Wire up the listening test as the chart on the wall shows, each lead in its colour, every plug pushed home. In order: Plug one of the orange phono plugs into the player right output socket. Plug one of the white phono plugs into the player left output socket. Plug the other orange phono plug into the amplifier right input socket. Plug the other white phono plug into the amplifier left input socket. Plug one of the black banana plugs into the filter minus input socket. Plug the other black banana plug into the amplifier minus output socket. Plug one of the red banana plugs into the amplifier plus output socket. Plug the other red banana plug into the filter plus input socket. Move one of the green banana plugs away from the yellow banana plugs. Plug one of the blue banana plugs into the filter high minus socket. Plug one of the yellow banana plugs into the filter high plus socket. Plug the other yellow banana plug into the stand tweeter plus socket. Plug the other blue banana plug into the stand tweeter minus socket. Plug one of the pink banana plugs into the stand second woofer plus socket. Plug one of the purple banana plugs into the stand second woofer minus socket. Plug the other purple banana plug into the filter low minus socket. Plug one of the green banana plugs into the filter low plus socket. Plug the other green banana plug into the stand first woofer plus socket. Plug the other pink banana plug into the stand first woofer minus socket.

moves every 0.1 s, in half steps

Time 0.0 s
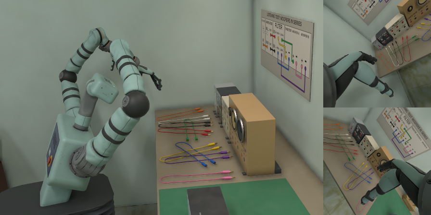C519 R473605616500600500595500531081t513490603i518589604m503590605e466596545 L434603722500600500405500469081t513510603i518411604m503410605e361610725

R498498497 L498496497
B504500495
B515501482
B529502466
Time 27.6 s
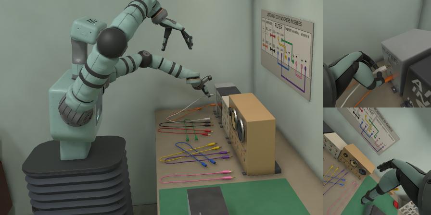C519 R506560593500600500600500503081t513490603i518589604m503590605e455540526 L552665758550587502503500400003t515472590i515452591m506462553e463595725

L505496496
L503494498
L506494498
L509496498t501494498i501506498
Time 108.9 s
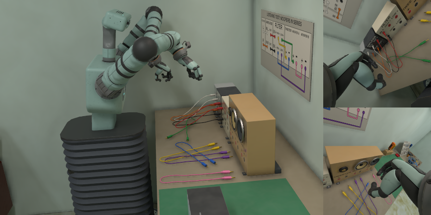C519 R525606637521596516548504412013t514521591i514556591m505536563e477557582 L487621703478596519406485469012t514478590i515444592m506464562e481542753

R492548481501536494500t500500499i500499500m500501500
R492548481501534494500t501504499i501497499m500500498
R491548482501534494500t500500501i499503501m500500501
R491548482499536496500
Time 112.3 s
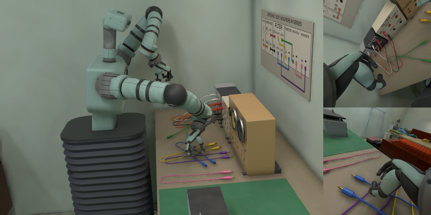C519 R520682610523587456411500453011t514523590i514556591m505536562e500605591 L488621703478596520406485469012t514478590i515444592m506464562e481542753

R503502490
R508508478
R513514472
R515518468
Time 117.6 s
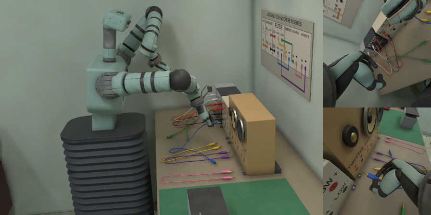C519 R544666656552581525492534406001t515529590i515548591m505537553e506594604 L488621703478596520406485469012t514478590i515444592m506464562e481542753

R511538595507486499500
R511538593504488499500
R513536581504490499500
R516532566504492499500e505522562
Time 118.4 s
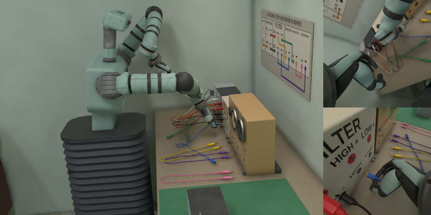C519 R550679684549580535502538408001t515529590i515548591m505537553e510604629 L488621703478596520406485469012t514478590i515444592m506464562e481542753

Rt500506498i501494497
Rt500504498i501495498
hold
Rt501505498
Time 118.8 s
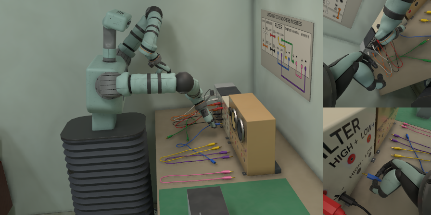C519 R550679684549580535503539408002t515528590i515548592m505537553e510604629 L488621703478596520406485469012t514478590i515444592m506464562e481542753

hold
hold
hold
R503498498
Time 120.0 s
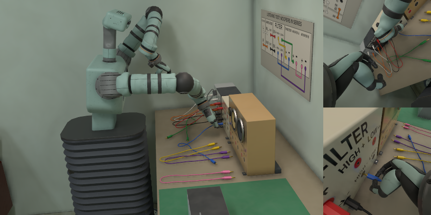C519 R554679683549580534502538408002t515528590i516548592m505537553e510604629 L487621703478596520406485469012t514478590i515444592m506464562e481542753

R507498505500510500500
R507498502499508498500i501494497
R508496501t501507497i501493496
R507496499t502508497i502492495
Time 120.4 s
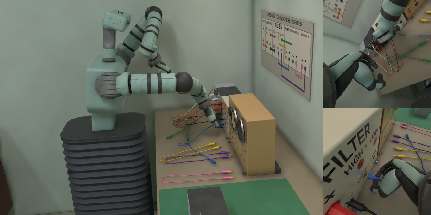C519 R555679684551580532498538408002t514528590i515548592m505537553e510605631 L487621703478596520406485469012t514478590i515444592m506464562e481542753

Rt502509496i502491494
Rt503511495i502490494
Rt503512494i502489493
Ri502489494
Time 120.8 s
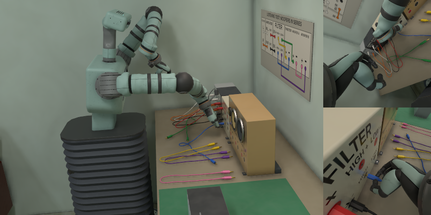C519 R555679684551580532498538408002t514528590i515547591m505537553e510605631 L487621703478596520406485469012t514478590i515444592m506464562e481542753

Rt503514493i503487492
R504498499t504519489i504483488
R507498499t504520488i504482487
R510498500
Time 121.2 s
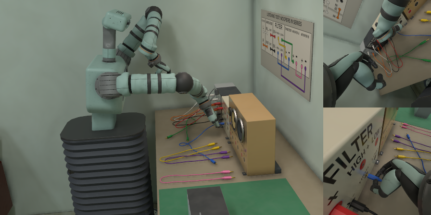C519 R556679684551580532498538407001t514529590i515547591m505537553e510605632 L487621703478596520406485469012t514478590i515444592m506464562e481542753

R513498500
R514498499
R516498498
R519498498
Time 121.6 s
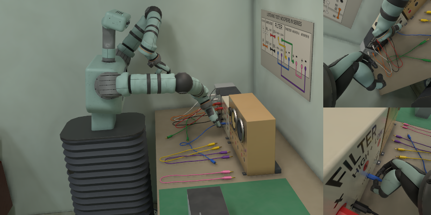C519 R557679684551580532498538407001t513529590i516548591m505537553e510605632 L487621703478596520406485469012t514478590i515444592m506464562e481542753

R516498498
R514498499502500499500 L500498500
hold
hold
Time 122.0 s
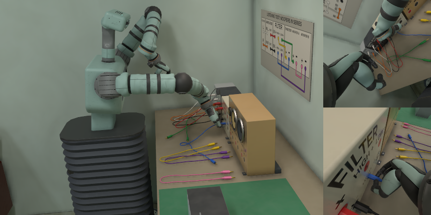C519 R558679684551580532498538408001t512529589i515548591m505537553e510606632 L487621703479596520406485469012t514478590i515444592m506464562e481542753

R506498498t503515492i503485491
R499498498t501505498i501494498
R497498500t500499500i500501500
R496496498t500499500 L499494498
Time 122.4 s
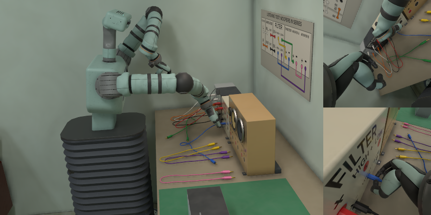C519 R557679684551580532498539408003t512528590i515548591m505537553e510605632 L488621703478596520406485469012t514478590i515444592m506464562e481542753

R493486495t500498500i500502500 L506484501503500500500
R489472489t500498500i500502500 L514472502504500502500
R478454479498498497500t500494501i499507500m500500501 L521454504505500503500
R467440470494494492500t501496500m500499505 L527436509509500505500
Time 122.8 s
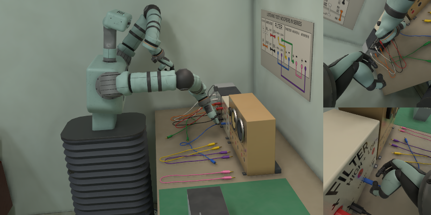C519 R554672680552579532500537407009t512524590i515553591m505537553e510600628 L492614704476594523406484469012t514478590i515444592m506464562e479540755

R455436459489490489500m500498506 L533422513512500506500
R448440449485488484500t502500500m500499506 L537414514512500506500
R447454448480484480500m500500505e488432479 L538410513511500507500
R452468449477482480500e487432503 L538412513512500509500
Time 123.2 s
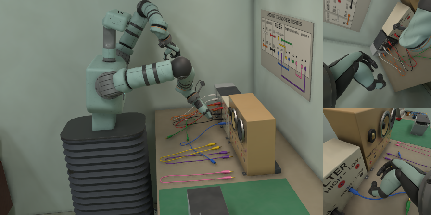C519 R545662671558576529513527405011t514522590i514556592m505536560e508585621 L500597707471591530407481467012t514478590i515444592m506464562e470534756

R455482446478482482500e486438508 L535422513512500506500
R457496445478480484500 L529436511511500504500
R458512439476480488500 L521454507508500504500
R458528434475480494500m500500501e498492514 L514470505
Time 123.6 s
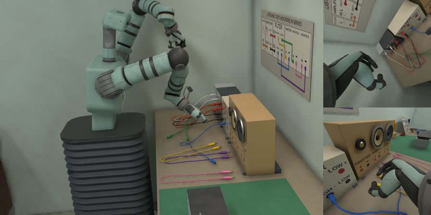C519 R534662656563573526532506405011t514523590i514556592m505536562e506576621 L507582709466587536409479465012t514478590i515444592m506464562e465530752

R468548436478486507500e503506510 L505484503
R477562444479494519500e508530494
R486562460486500524500e508538481 L498498501
R495554474492504522500
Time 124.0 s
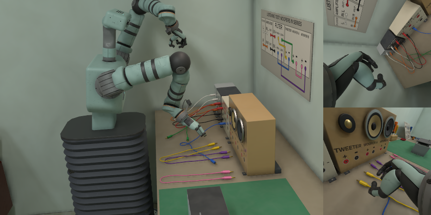C519 R530676645552584519536499407011t514523590i514556592m505536562e507580621 L508581710467587536408479465012t514478590i515444592m506464562e464529751

R493546485497504515500
R496530495499504508500
R499512498
R498500501
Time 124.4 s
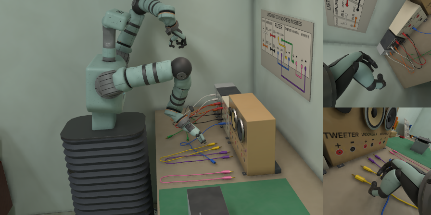C519 R530682644547587517534500406011t514523590i514556592m505536562e508586620 L507581710467587536408479465012t514478590i515444592m506464562e465529751

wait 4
L497498500
hold
hold
R508502504
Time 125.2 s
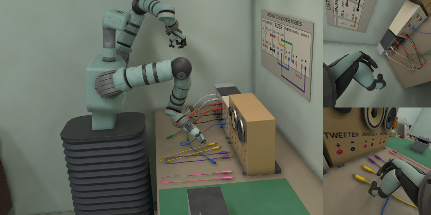C519 R530682644547586517534500406011t514523590i514556592m505536562e508586620 L507581709467587536408479465012t514478590i515444592m506464562e465529751

R519506508
R528512513
R534518514
R527522512
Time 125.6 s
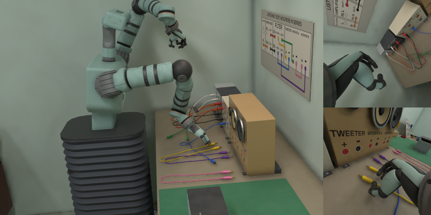C519 R536686646547587516534500406011t514523590i514556592m505536562e509589621 L507581710467587536408479465012t514478590i515444592m506464562e465529751

R516522508
R508516504
R501510502
R497504500
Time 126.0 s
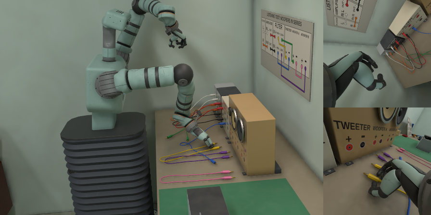C519 R539690647547587517534500406011t514523590i514556592m505536562e509593623 L507581710467587536408479465012t514478590i515444592m506464562e465529751

hold
hold
hold
Rt500505500i501495500
hold
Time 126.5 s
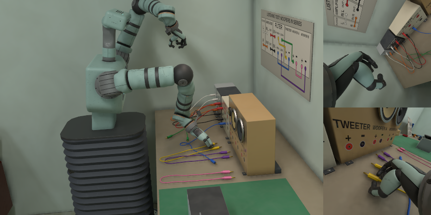C519 R538690647547586517534500406008t515524590i515554592m505536562e509594622 L507581710467587536408479465012t514478590i515444592m506464562e465529751

hold
Ri500495500
Ri500495500
Rt499501500i500495500
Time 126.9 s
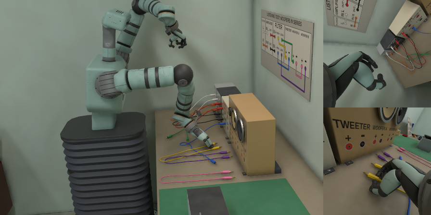C519 R538690647547586517534500406003t515527591i515549592m505536562e509594622 L507581710467587536408479465012t514478590i515444592m506464562e465529751

Rt500500499i501498499
R498498501t500505497i501495496m500500498
Rt501510495i502491494m500500497
Rt501507497i501494497
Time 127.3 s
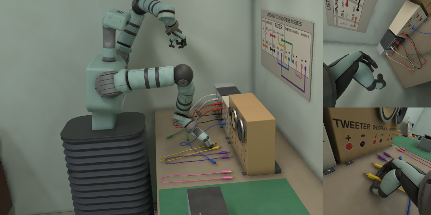C519 R539691647547587517534500406001t515528589i516548590m505536560e509594622 L507582710467587536408479465012t514478590i515444592m506464562e465529751

Rt501505499i501496499m500500497
Rm500500497
hold
Ri500495498m500500497
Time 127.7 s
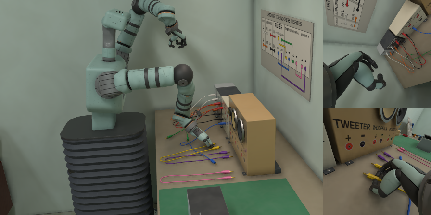C519 R538690647547586517534500406002t515528590i516548591m505536557e509594622 L507581709467587536408479465012t514478590i515444592m506464562e465529751

R498490501
R498478501
R499460508501502502500m500500498
R498440517501504502500
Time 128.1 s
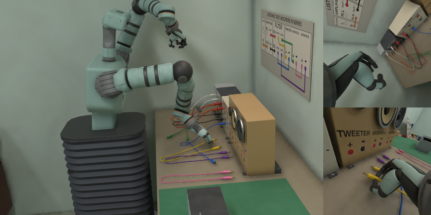C519 R539684649547587517533501406002t515528590i515548592m505536555e509590622 L507581709467587536408479465012t514478590i515444592m506464562e465529751

R500430533498508501500
R502430554499514498500t501505497m500501499
R503436572499518498500t501507497i502493497m500501499
R504444580500520500500t500505497i501495497
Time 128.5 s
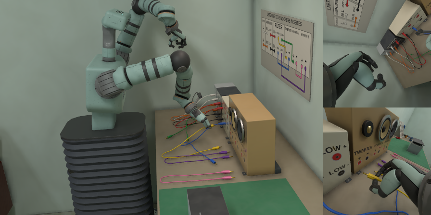C519 R539670661549587511522500402002t515528590i516548592m505537553e507580629 L507581709467587536408479465012t514478590i515444592m506464562e465529751

R509450587500522500500t500505498m500501499
R513458589500522500500t501506497i501493496
R520472578500520500500t501508497
R532488561500514500500t501509496i501491495
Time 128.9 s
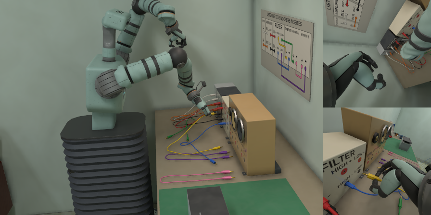C519 R544663679549587502506500400002t515528590i517548591m505538553e505580646 L507581710467587536408479465012t514478590i515444592m506464562e465529751

R536498540502508499500t501510495i501490494
R531504517t502511495
R520506502i502490494
R508502497i502490495
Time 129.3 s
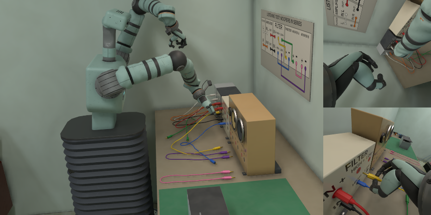C519 R550664683549587502503500400002t515528590i516547591m505538553e505584651 L507582710467587536408479466012t514478590i515444592m506464562e465529751

Rt501507497i500493497
Rt501505498i499494498
hold
hold
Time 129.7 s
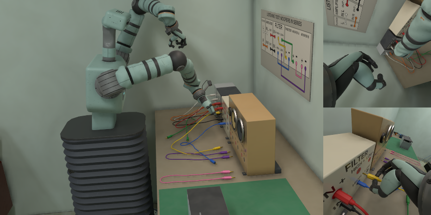C519 R550664683550587502504500400002t515528590i516547592m505538553e505584651 L507581710467587536408479465012t514478590i515444592m506464562e465529751

hold
R497496500500502500500
R502498499
R509498498
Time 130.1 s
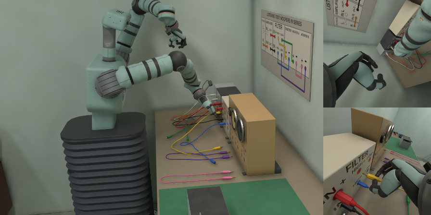C519 R551664683550587502503500400002t515528590i516547592m505538553e505585651 L507581710467587536408479465012t514478590i515444592m506464562e465529751

R510498497500498500500
R509498498
R506498498
R504498499
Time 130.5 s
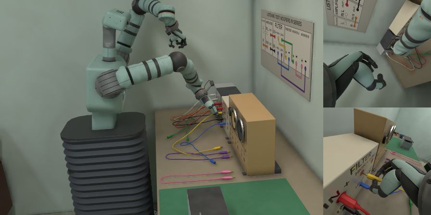C519 R553665682550587502504500400002t515528590i516547592m505538553e505586651 L507581710467587536408479465012t514478590i515444592m506464562e465529751

R504496499
R506496501
R506496501499502498500
R501498502500506497500
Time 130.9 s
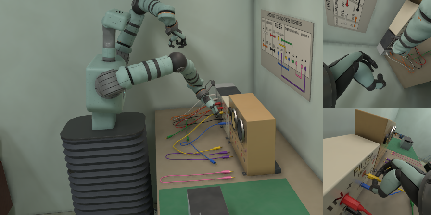C519 R554664683550587501502500400002t515528590i516547592m505538553e505586652 L507581710467587536408479465012t514478590i515444592m506464562e465529751

R501498502501508494500t502507497i501494496
R501496502501508494500t502508496i501493495
R501496502499506496500t502509496i501491495
R503498500t502510495i501491494
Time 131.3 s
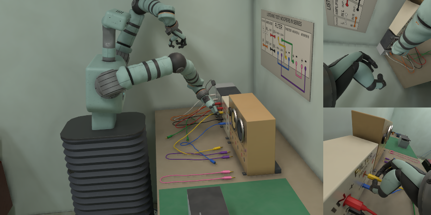C519 R554664683553585498497500400002t515528590i515547591m505538553e504587654 L507581710467587536408479465012t514478590i515444592m506464562e465529751

R506498498t502511495i502490494
R509496498t502513494i502489493
R509496498
hold
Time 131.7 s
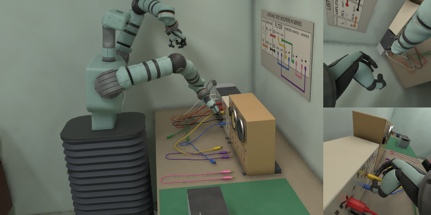C519 R556664683553585498497500400002t515528590i518548592m505538553e504588654 L507581710467587536408479465012t514478590i515444592m506464562e465529751

Ri501488493
hold
hold
hold
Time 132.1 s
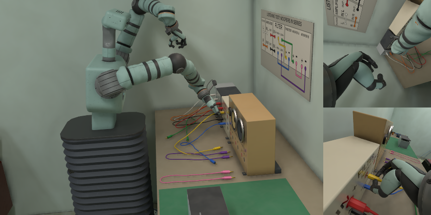C519 R556664683553585498497500400002t514528590i515547591m505538553e504588654 L507581710467587536408479465012t514478590i515444592m506464562e465529751

hold
R503498498t504517490i504484489
R507498499t504520488i504482487
R512498499i505481487
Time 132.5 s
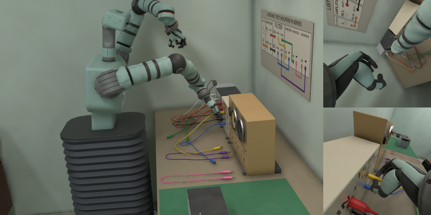C519 R556664683553585498497500400001t514529590i515547591m505538553e504588655 L507581710467587536408479465012t514478590i515444592m506464562e465529751

R513498497t505520488
R513498497 L502498499501500502500
R516498498
R519498498
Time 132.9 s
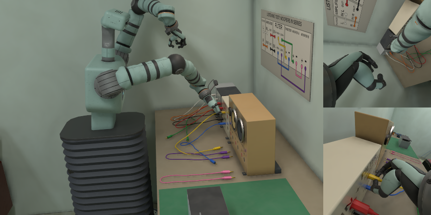C519 R558665683553585498497500400001t513529590i515547591m505538553e504589655 L507581710466587537409479465012t514478590i515444592m506464562e465529751

R516498498
Rt504520488i504481486
R513498497
hold
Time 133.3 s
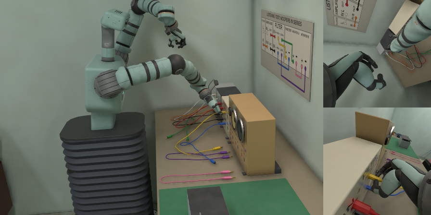C519 R558664683553585498497500400001t512529590i515547592m505538553e504590655 L507581710466587537409479465012t514478590i515444592m506464562e465529751

hold
R504498499t504515491i503485490
R497498500t502505498i501494498
Rt500499500i499500500
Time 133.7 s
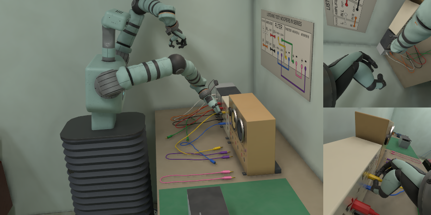C519 R558664683553585498497500400002t513528590i516547592m505538553e504589655 L508581710466587537409479465012t514478590i515444592m506464562e465529751

R497494500t500499500i500501500
R494484499t500498500i500502500
R489472499t500498500i500502500
R476456498500498500500t500494501i499507500m500500501
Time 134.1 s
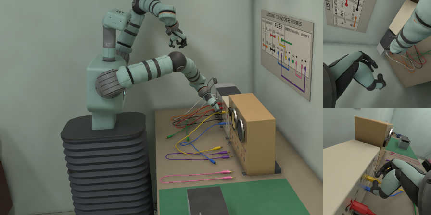C519 R556661683553585498498500400006t512526590i515550592m505538553e504586654 L508581710466587537409479465012t514478590i515444592m506464562e465529751

R462442494500496500500t501496500i499507500m500499505e499452476
R446438486501492502500e497442464
R438444480500488503500t502500500m500500505
R437462475500486503500m500500505
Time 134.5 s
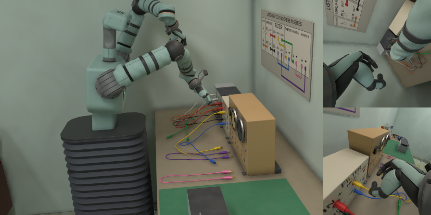C519 R545649680553585503505500400012t514522590i514556592m505537558e503572647 L507581710466587537409479465012t514478590i515444592m506464562e464529751

R439486474500484503500
R456500479500486503500m500499504
R473506485500492503500
R487506493498496501500m500500501
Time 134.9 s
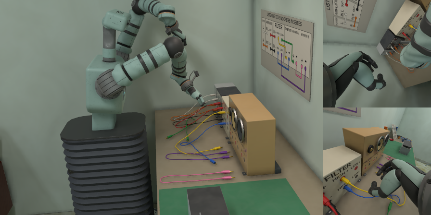C519 R536649676551585508514500401011t514523591i514556592m505536562e502568641 L507581710466587537409479465012t514478590i515444592m506464562e465529751

hold
hold
R497496500
B500499500
B500491500
